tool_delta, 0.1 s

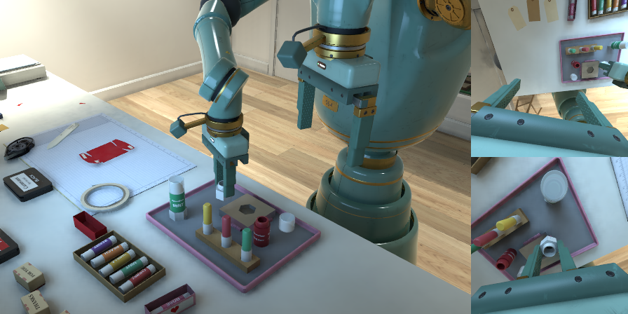R -17 487 741, 0 100 0, -43 0 90, 31. L 132 286 558, 0 100 0, -42 0 91, 110. Camera 1297, 0 50 87, 100 -1 0

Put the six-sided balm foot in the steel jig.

R485486500500500511492 L500500500
